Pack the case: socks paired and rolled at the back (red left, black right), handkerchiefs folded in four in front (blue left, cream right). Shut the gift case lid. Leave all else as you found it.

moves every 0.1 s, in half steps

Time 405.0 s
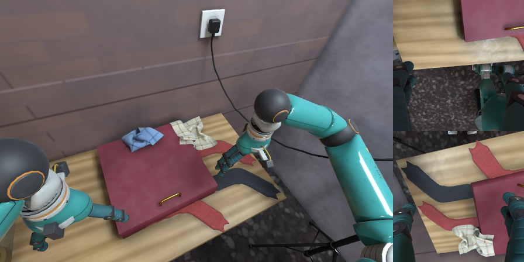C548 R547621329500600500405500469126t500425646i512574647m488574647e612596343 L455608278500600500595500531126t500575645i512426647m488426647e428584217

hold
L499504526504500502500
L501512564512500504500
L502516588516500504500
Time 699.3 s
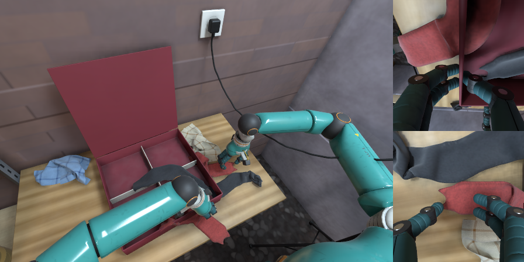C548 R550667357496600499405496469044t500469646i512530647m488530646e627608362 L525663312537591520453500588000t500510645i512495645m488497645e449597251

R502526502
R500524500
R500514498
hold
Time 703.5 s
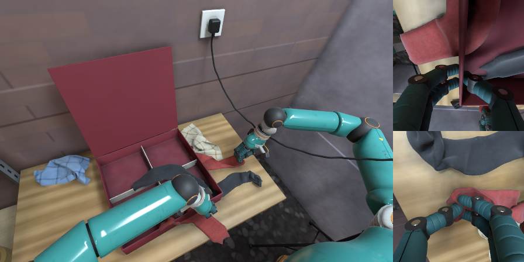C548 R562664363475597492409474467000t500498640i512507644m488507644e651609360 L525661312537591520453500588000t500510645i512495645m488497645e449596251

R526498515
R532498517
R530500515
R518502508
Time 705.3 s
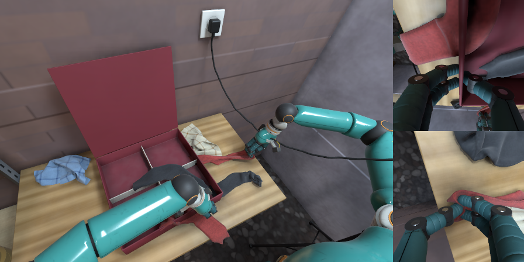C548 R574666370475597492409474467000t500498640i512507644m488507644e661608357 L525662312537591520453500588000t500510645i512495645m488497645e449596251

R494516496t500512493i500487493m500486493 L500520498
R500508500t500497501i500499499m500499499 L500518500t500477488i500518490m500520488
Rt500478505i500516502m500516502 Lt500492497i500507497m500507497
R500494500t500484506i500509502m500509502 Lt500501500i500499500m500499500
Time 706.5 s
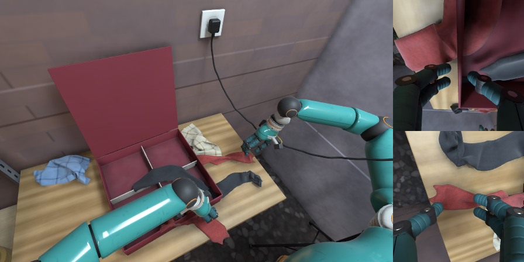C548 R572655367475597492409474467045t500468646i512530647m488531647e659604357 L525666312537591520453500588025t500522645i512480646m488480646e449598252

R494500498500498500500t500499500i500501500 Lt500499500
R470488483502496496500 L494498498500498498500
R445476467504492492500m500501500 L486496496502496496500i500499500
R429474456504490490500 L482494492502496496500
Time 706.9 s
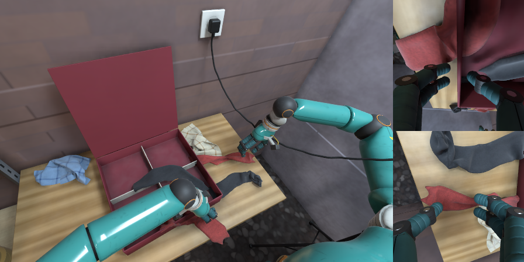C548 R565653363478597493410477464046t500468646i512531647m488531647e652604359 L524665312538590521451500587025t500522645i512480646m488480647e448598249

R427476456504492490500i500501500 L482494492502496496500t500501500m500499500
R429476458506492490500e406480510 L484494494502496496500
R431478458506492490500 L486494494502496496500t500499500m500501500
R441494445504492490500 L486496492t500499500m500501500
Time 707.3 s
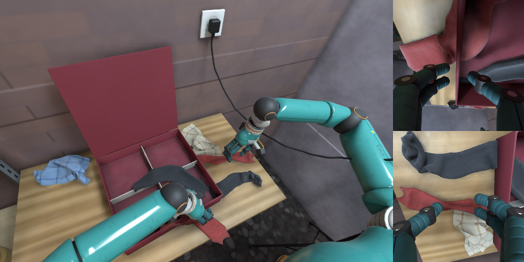C548 R550648354486599496411486457047t500468646i512532647m488531647e632601362 L520664310540589524449500586026t500522645i512479646m488479647e447597243

R452512429502492492500 L486498492
R458520423502492492500 L488496494i500501500
R460520421504492492500 L488496494i500500501m500501500
R460520421502492492500e424496484 L486498492t500496499i500503499m500503499
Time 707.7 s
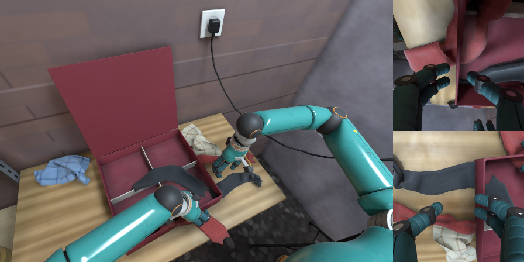C548 R540651338493600498413493452047t500468646i512532647m488531647e615601361 L518663309540588524449500586024t500521645i512479647m488480647e446596239

R462518429502494492500 L486500492t500499500i500501500m500501500
R477512457 Li500501500
R492502486500498500500
hold
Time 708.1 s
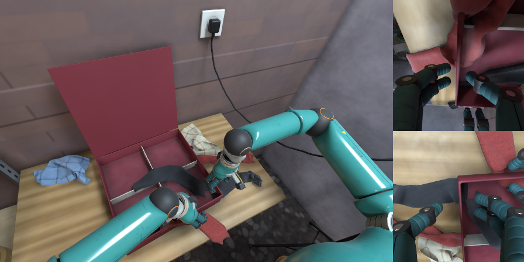C548 R535654328497600499414497449047t500468646i512532647m488532647e605601358 L516663307540588524449500586022t500520645i512481647m488481647e446597237

hold
R500526498498500502500t500501500i500499500m500499500 Lt500496500i500504500m500504500
R498550496498500504500t500505499i500496499m500497499 Li500505500m500505500
R496554496t500501500i500499500m500499500 Lt500496500i500505500m500505500
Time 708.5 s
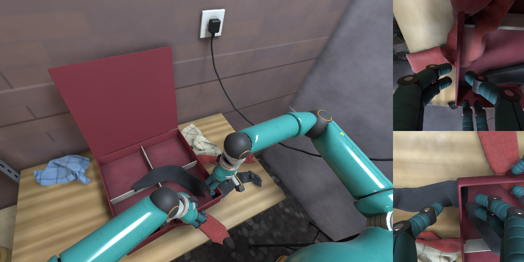C548 R535659328495600497414495449045t500469646i512531647m488531646e606604358 L516663307540588524449500586017t500517645i512483647m488484647e446597237

R496544496i500499500m500499500 Lt500496500i500506500m500505500
R498536496 Lt500496500i500505500m500505500
R500530498 Lt500496500i500506500m500505500
R500524500 Lt500496500i500506500m500506500
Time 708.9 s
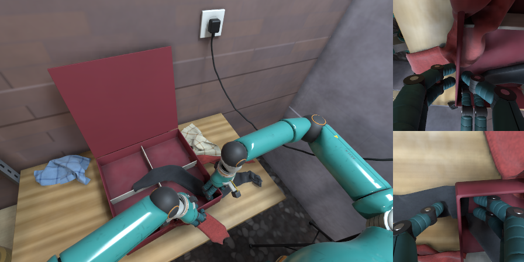C548 R534667327495600497414494449044t500469646i512530647m488530646e605609359 L516663307540588524449500586008t500513645i512489647m488488647e446597237

R500518500 Lt500496501i500501500m500506500
Lt500496500i500500499m500500499
R500502500 Lt500495500
Lt500494497i500508497m500508497
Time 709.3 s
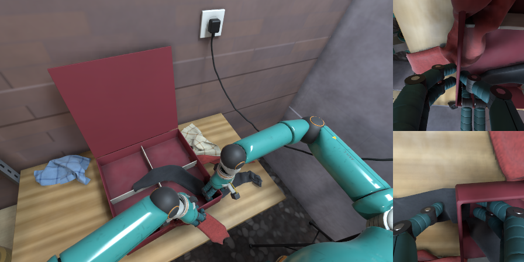C548 R534670327495600497414494449044t500469646i512530647m488530646e605611359 L516663307540588524449500586002t500509646i512489647m488490647e446597237

Lt500483490i500518492m500520492
Lt500473482i500527487m500528486
Lt500471479i500527485m500528484
Rt500503499i500499500m500499500 Li500526486
R500504500t500506498i500496499m500496499 Lt500471480
Rt500505500i500495500m500495500
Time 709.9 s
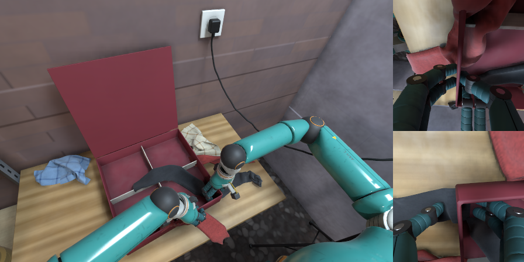C548 R534670327495600498414494449040t500471645i512529646m488529646e606611359 L516663307540588524449500586000t500507644i512492646m488492647e446597237

hold
R500502500t500499501i500500501m500500501
Rt500504499i500497499m500497499
Rt500507498i500494499m500495499
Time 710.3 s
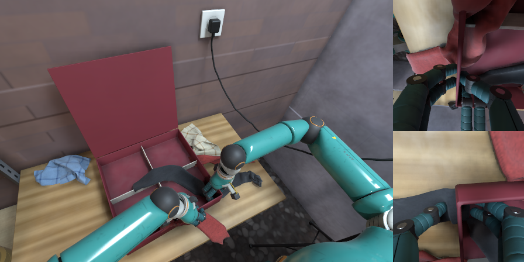C548 R534670327495600497414494449033t500475645i512526646m488525646e606611359 L516663307540588524449500586000t500507644i512492646m488492647e446597237

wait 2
Rt500503500i500496500m500497500
Rt500503500
Ri500496500m500497500
Rt500503500m500497500
Ri500496500m500497500
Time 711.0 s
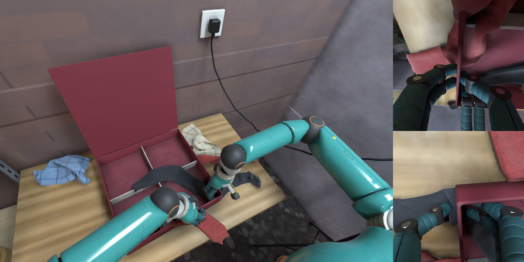C548 R534670327495600497414494449019t500483644i512520646m488518646e606611359 L516663307540588524449500586000t500507644i512492646m488492647e446597237

Rt500503499i500496499
Ri500495499m500497499
Rt500503499
Rt500502500
hold
Rm500498500
Rt500501500i500497500 L498498500
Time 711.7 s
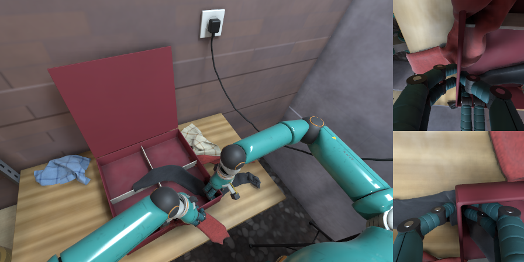C548 R534670327495600497414494449013t500486643i512517645m488516645e606611359 L516663307540588524449500586000t500507644i512492646m488492647e446597237

hold
hold
Rt500502500i500496499m500498500
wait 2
Rt500502500i500496500
hold
Rm500498500
Rt500503499i500496499
Rm500498500
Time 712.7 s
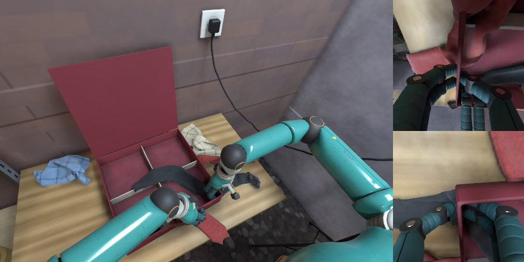C548 R534670327495600497414494449009t500488644i512515646m488512645e606611359 L516663307540588524449500586000t500507644i512492646m488492647e446597237

Ri500496499
R500498500t500503499i500496499m500498500
R500492500
R500488500t500503499
Rt500503499i500497499m500498499
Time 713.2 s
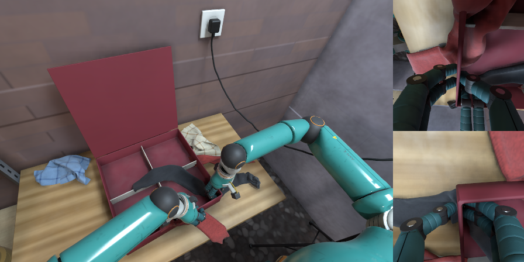C548 R534669327495600497414494449007t500488644i512513646m488512646e606610359 L516663307540588524449500586000t500507644i512492646m488492647e446597237

R500496500i500497499
hold
hold
R500492500
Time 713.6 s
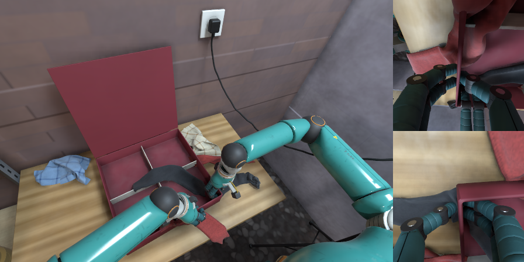C548 R534668327495600497414494449005t500489644i512511645m488511645e606610359 L516663307540588524449500586000t500507644i512492646m488492647e446597237

R500484500
hold
Ri500499500
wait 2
Rt500503500
hold
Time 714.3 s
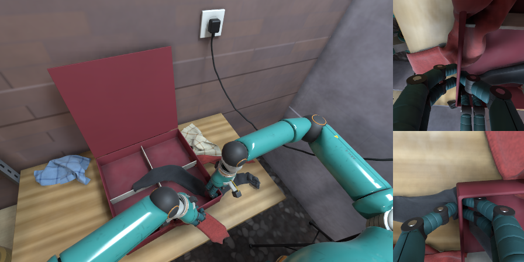C548 R534666327495600497414494449004t500490644i512511645m488511645e606609359 L516663307540588524449500586000t500507644i512492646m488492647e446597237

R500496498t500503499i500499500m500498500
R500488498t500503499i500498500
R498486500
R498490500t500504499m500497500
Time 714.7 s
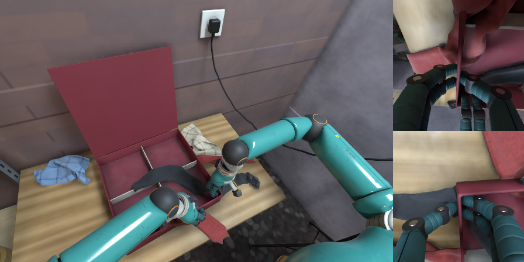C548 R534664327495600498414494449003t500490644i512510645m488510645e606608359 L516663307540588524449500586000t500507644i512492646m488493647e446597237

Ri500498499m500497499
Ri500497499
Rt500504498m500497499
hold
Rt500503499i500498500m500498500
Rt500497500i500503500m500503500
Rt500490501i500508501m500508501
Rt500488501i500510501m500510501
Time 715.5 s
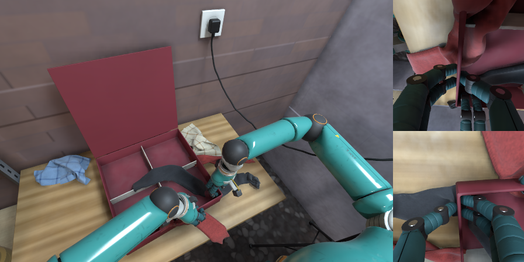C548 R534664327495600497414494449007t500488644i512512646m488512646e606608359 L516663307540588524449500586000t500507644i512492646m488492647e446597237

Rt500491501
hold
Ri500502500
hold
R500502500t500493500i500507500m500507500
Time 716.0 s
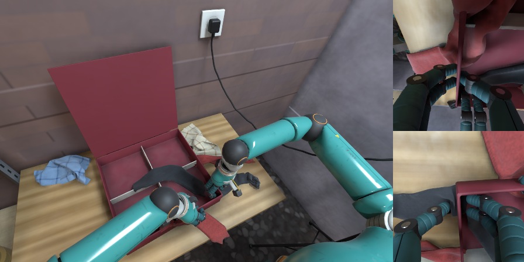C548 R534664327495600497414494449024t500479645i512520647m488520647e606608359 L516663307540588524449500586000t500507644i512492646m488492647e446597237

R500506500t500490500i500510500m500510500
R500510500t500494500i500506500m500506500
R500512500t500494500i500506500m500506500e502500500
R500516500
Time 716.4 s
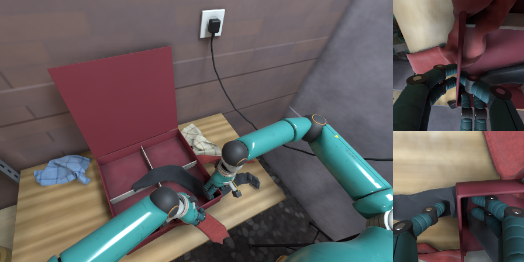C548 R534666327495600497414494449039t500471645i512527647m488527647e606608359 L516663307540588524449500586000t500507644i512492646m488493647e446596237

R500520502i500503500
R500520502t500499500
R500512500
R500508500
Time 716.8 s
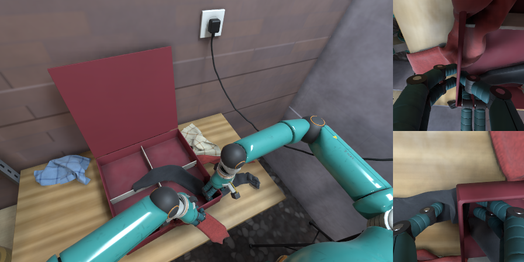C548 R534670327495600497414494449046t500468646i512531647m488530647e606610359 L516663307540588524449500586000t500507644i512492646m488492647e446596237

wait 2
Rt500503500i500496500m500497500
R500502500i500498499m500497499
Rt500508499i500494499m500493499
Rt500513497i500490498m500489498
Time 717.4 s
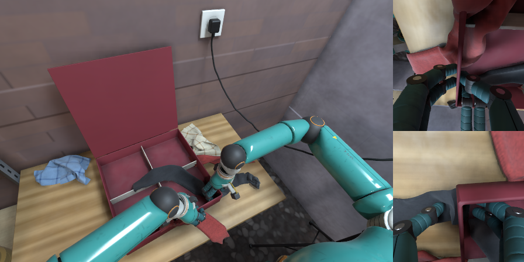C548 R534670327495600497414494449039t500471645i512528646m488528646e606610359 L516663307540588524449500586000t500507644i512492646m488493647e446596237

Rt500515495i500488497m500487497
Rt500513496i500489498m500488497
Rt500509497i500491498m500491498
Rt500506499i500493499m500493499
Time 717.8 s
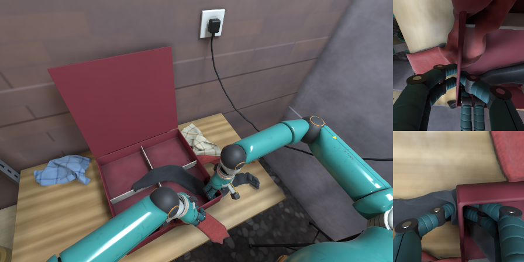C548 R534670327495600497414494449011t500487641i512516644m488514643e606611358 L516663307540588524449500586000t500507644i512492646m488493647e446596237

Rt500505499i500494499m500494499
Rt500505499i500494499
Rt500506499i500494499m500495499
Ri500494499
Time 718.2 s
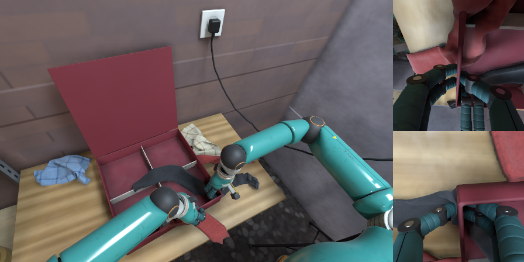C548 R534670327495600497414494449006t500489641i512512644m488511644e606610359 L516663307540588524449500586000t500507644i512492646m488493647e446596237

Rt500506498m500494499
Rt500507498i500494499m500493499
Ri500494498m500493498
Rt500508498i500493498m500493498
Rt500509497m500492498
Rm500492497
Rt500509496i500492497m500491497
Rt500510496
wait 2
R500494500
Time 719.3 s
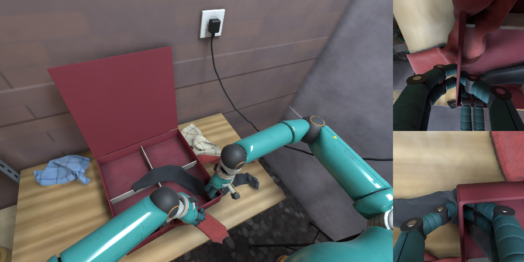C548 R534670327495600498414494449004t500490643i512511645m488511645e606610359 L516663307540589524449500586000t500507644i512492646m488493647e446596237

R500488500
R500490500i500491497
Rm500490496
hold
Rt500511495
hold
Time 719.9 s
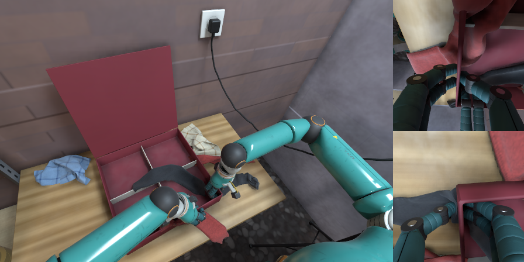C548 R534669327495600497414494449004t500489644i512510646m488511646e606610359 L516663307540588524449500586000t500507644i512492646m488493647e446596237

hold
R500488500m500490496
R498482500
R498486500i500492497 Lt500472481i500526485m500528484
Rt500511495
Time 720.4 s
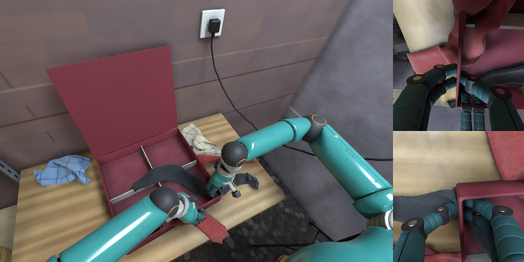C548 R534667327495600497414494449002t500490644i512509645m488509645e606609358 L516663307540588524449500586000t500507644i512492646m488493646e446596236

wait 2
Rm500491497
R500494498i500492497
R500488498t500512495m500491496
R500482500i500491496
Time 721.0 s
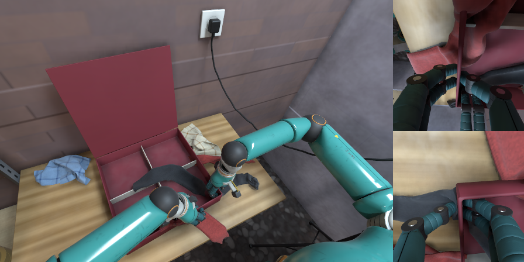C548 R534666327495600497414494449002t500489644i512509646m488509646e606608358 L516663307540588524449500586000t500507644i512493646m488493646e446596236

R500486500m500490496
R500492500t500513494
hold
Rt500513494i500491496
R500494500
R500488500
